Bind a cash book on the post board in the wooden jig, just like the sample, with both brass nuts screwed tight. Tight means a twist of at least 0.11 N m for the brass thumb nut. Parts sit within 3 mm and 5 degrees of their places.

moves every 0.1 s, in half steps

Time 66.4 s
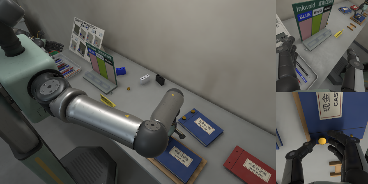C545 R532709373500600500437500422029t500476645i523522646m500523647r477522647e505608312 L359659507585551490496487401126t500576645i523426647m500426647r477426647e267642451

R498498499500382500500
R497500497500380500500
R498500499502382501500e500492506
R501502498502382501500
R500502500501380498500
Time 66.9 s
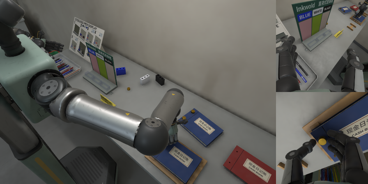C545 R533709373500600500542500409029t500476645i523522646m500523647r477522647e505606313 L359659507585551490496487401126t500576645i523426647m500426647r477426647e267642451

R497502497501392498500
R498500499502432501500
R498500499500476500500
R500498500500496500500
R498498499
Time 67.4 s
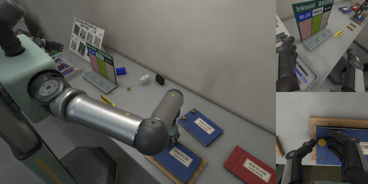C545 R533710373500600500582500442029t500476645i523522646m500523647r477522647e505607313 L359659507585551490496487401126t500576645i523426647m500426647r477426647e267642450

hold
hold
hold
R498498499500502500500t500504500i500497500m500495500r500496500
R497498500500506500500t500505500i500495500m500494500r500495500
R497498500500508500500t500505500m500494500r500495500
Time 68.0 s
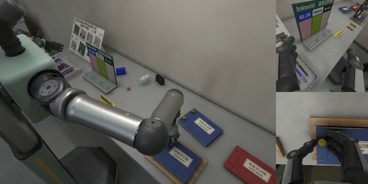C545 R532710373500600500580500440022t500479645i523519647m500519647r477518647e505607313 L359659507585551490496487401126t500576645i523426647m500426647r477426647e267642450

R498500499500506500500t500505500i500495500m500495499r500495500
R498500499500506500500t500503499i500499500m500497499r500499500
R498498499500514500500t500509496i500497498m500494497r500496498
R498498499500552500500t500515493i500494497m500490496r500493497
R498498499498594499500t500516493i500493497m500489496r500493497e500498500
